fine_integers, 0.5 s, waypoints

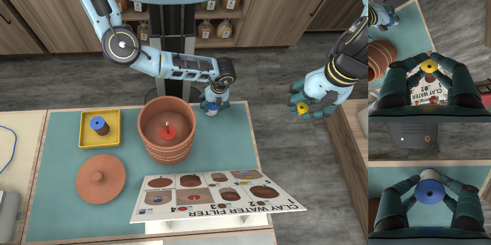R 288 144 52, 0 -1 -100, 0 100 -1, 34, tips 19 -25 130, 19 26 131, -19 26 131, -19 -25 131. L 459 301 349, 0 0 -100, 38 93 0, 4, tips 20 8 129, 19 -12 130, -19 -13 130, -19 11 130. Base. Camera 686 -19 818, -40 5 -92, 7 100 3
28789,14425,5237,57,31410,-91,3428,1943,-2450,13010,1857,2597,13062,-1857,2601,13080,-1857,-2527,13090,45875,30101,34927,6068,30816,-49,371,1987,833,12915,1857,-1158,12960,-1857,-1298,12997,-1857,1134,13045,0,0,0

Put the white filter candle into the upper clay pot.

28827,14280,25154,64,31409,-39,1975,1889,-1147,12601,1857,211,12268,-1857,272,12270,-1857,-118,12230,45875,30103,34929,6069,30814,-52,0,1906,110,12603,1857,86,12409,-1857,105,12363,-1857,-306,12383,10,5,1
